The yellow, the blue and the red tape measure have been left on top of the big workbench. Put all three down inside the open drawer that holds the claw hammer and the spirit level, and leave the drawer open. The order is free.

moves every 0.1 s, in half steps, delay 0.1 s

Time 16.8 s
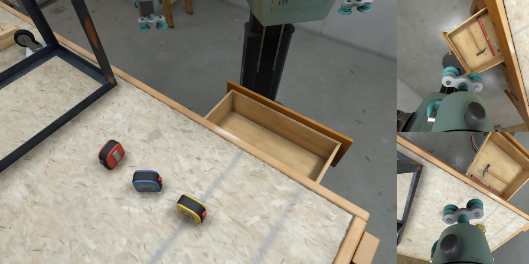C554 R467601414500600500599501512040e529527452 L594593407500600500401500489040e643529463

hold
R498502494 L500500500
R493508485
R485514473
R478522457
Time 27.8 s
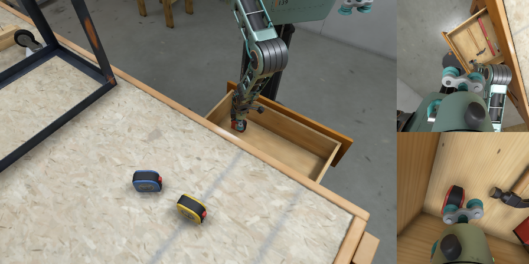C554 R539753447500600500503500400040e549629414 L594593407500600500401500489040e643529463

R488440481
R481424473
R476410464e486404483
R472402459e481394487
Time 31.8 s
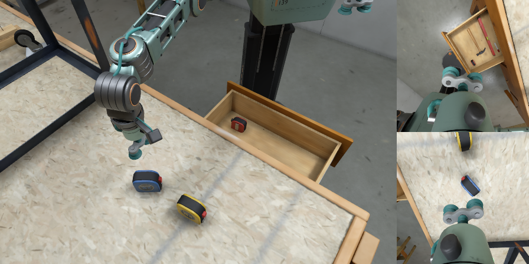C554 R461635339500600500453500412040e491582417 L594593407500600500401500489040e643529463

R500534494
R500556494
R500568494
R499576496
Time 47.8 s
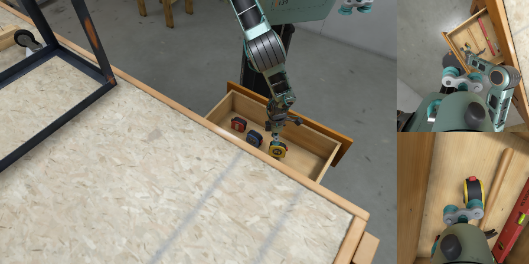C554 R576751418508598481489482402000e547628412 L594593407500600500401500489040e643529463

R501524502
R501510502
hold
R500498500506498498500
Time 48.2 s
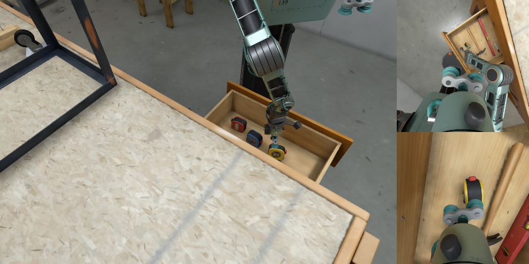C554 R576754419508598481489482402000e547631414 L594593407500600500401500489040e643529463

R500498500508498498500
hold
hold
R501498502506498500500
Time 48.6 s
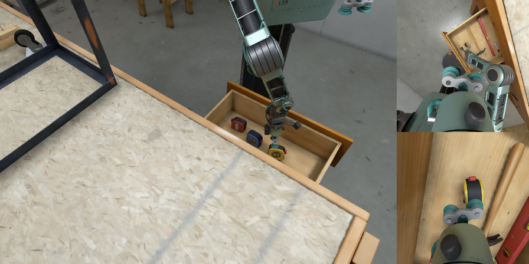C554 R576754419508598482489483402000e546631413 L594593407500600500401500489040e643529463

R500502500
R500506500
R501510502506500498500
R501510502
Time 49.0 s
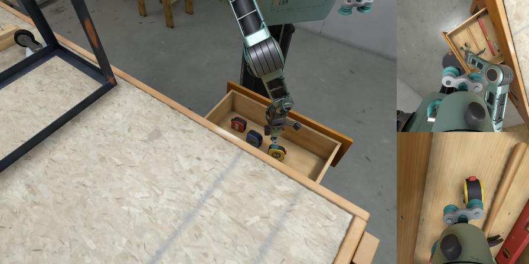C554 R576756419508598483490483402000e547632414 L594593407500600500401500489040e643529463

R498510501
R498498501
hold
hold
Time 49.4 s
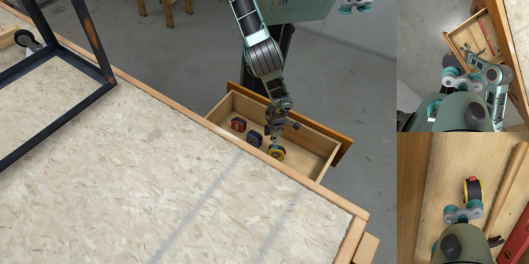C554 R576756419508598483489483402000e546632414 L594593407500600500401500489040e643529463

hold
hold
hold
R500500500500500500530
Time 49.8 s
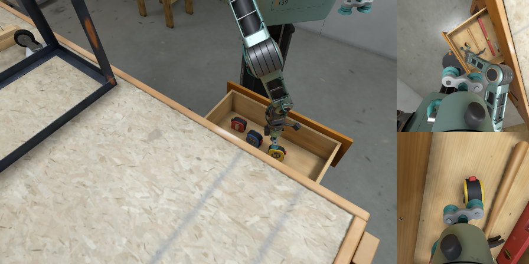C554 R576756419508598483489483402000e546632414 L594593407500600500401500489040e643529463

hold
hold
hold
hold
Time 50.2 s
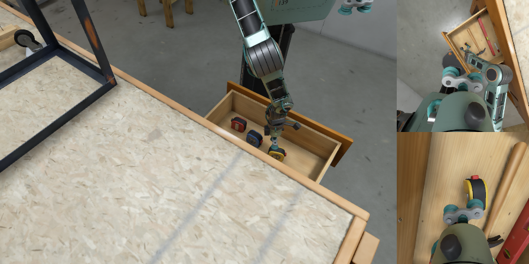C554 R576756419508598482489483402040e546632414 L594593407500600500401500489040e643529463

hold
hold
hold
R501494502
R499490503
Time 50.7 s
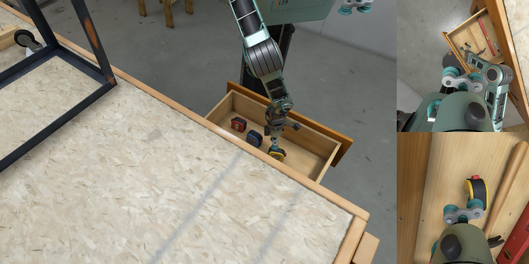C554 R576756419508598483489483402040e546632414 L594593407500600500401500489040e643529463

R499484503
R499484503
R501490502
R501496502
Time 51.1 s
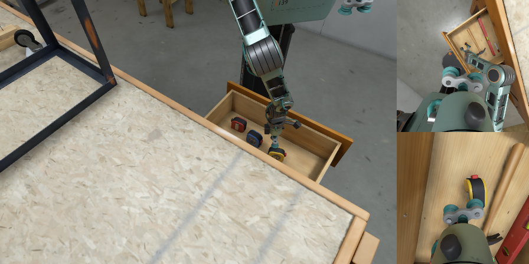C554 R576753419508598483489484402040e546629413 L594593407500600500401500489040e643529463

hold
hold
R500490500
R500476500
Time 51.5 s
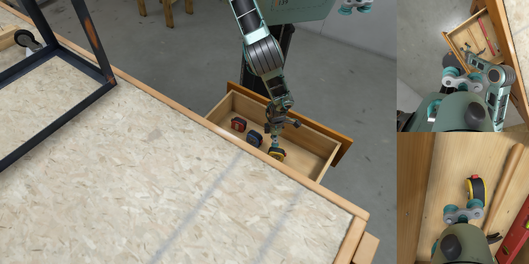C554 R576752419508598483489484402040e546629413 L594593407500600500401500489040e643529463

R500460500
R500446500
R499428498
R500412500503500501500
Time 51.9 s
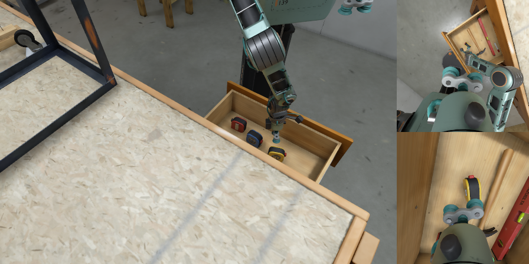C554 R576741419508598482489483402040e545619410 L594593407500600500401500489040e643529463

R500406500508500504500
R502404499510500505500
R502404499512500505500
R500404500512500505500
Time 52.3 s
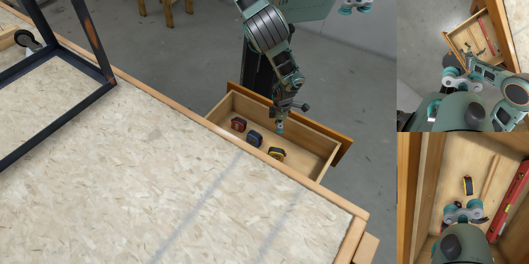C554 R576720419506599488490489401040e542600409 L594593407500600500401500489040e643529463

R500404500513500506500
R500406500513500506500
R500418500510500505500
R500432500509500503500
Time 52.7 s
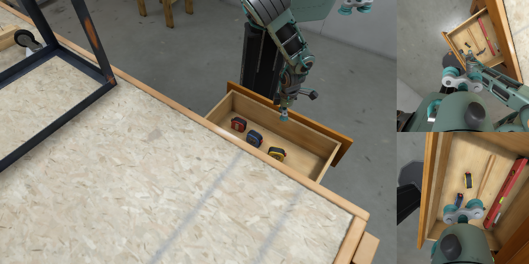C554 R576701419502600496490496401040e539582411 L594593407500600500401500489040e643529463

R502448499508498504500
R501462497505498503500
R500482500503500501500
R500494500
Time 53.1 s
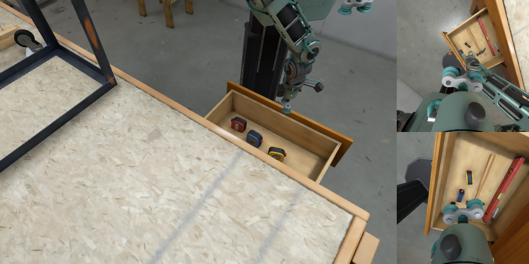C554 R576693419500600500490500400040e538574413 L594593407500600500401500489040e643529463

R500500500
hold
hold
hold
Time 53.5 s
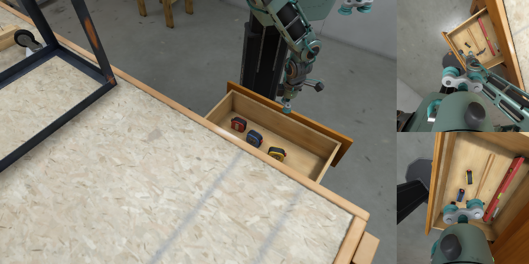C554 R576693419500600500490500400040e538574413 L594593407500600500401500489040e643529463

hold
hold
hold
hold
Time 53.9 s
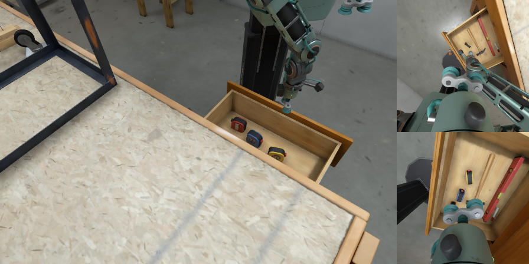C554 R576693419500600500490500400040e538574413 L594593407500600500401500489040e643529463

done
